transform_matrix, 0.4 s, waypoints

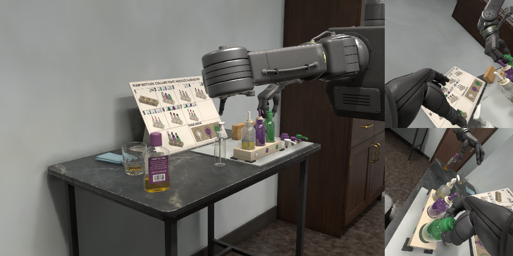R 442 -128 144, -1 -3 -100, 33 94 -3, 25, tips 8 20 104, 20 55 104, 6 59 105, -8 36 47, -19 35 43. L 475 136 221, 48 -43 -77, -57 51 -64, 80, tips 13 7 104, 18 -86 105, 3 -85 106, -11 -86 103, -24 -86 87. Base. Camera -310 1153 397, 65 -73 -20, -75 -66 -1
right matrix: -0.943 0.333 -0.006 0.442 0.333 0.943 -0.029 -0.128 -0.004 -0.029 -1.000 0.144; gripper: 0.025; thumb: 0.008 0.020 0.104; index: 0.020 0.055 0.104; middle: 0.006 0.059 0.105; ring: -0.008 0.036 0.047; little: -0.019 0.035 0.043
left matrix: -0.669 -0.572 0.476 0.475 -0.744 0.511 -0.431 0.136 0.003 -0.642 -0.767 0.221; gripper: 0.080; thumb: 0.013 0.007 0.104; index: 0.018 -0.086 0.105; middle: 0.003 -0.085 0.106; ring: -0.011 -0.086 0.103; little: -0.024 -0.086 0.087
base: 0.000 0.000 0.000

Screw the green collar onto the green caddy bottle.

right matrix: -0.337 0.942 -0.002 0.442 0.942 0.337 -0.007 -0.126 -0.006 -0.004 -1.000 0.142; gripper: 0.009; thumb: 0.017 0.042 0.098; index: 0.018 0.049 0.103; middle: 0.004 0.046 0.101; little: -0.018 0.035 0.043
left matrix: -0.668 -0.572 0.475 0.476 -0.744 0.511 -0.431 0.136 0.004 -0.642 -0.767 0.220; thumb: 0.013 0.007 0.105; middle: 0.004 -0.086 0.106; ring: -0.011 -0.086 0.102; little: -0.023 -0.086 0.087
